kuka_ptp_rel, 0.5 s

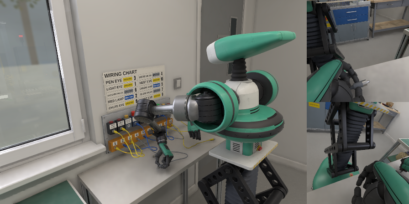R joints 83 45 -107 97 -62 76 93, 329 -148 74, -16 -18 -97, -70 72 -2, 0, tips 18 39 106, 19 56 108, 6 43 75, -10 40 66, -21 39 60. L joints 86 21 -127 81 -68 92 70, 332 201 22, -4 53 -85, 100 8 0, 2, tips 17 -34 106, 19 -58 108, 7 -44 63, -10 -42 57, -22 -42 51. Torso joints 322. Base. Camera -371 810 666, 74 -61 -27, -65 -76 -5

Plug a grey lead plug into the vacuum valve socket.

R: PTP_REL {A1 -1.56, A2 -0.71, A3 1.78, A4 4.01, A5 -0.92, A6 -9.95, A7 7.54}
L: PTP_REL {A1 0.94, A2 1.54, A3 -0.25, A4 2.03, A5 -0.23, A6 -0.05, A7 0.28}
L: GRIP(0.0)
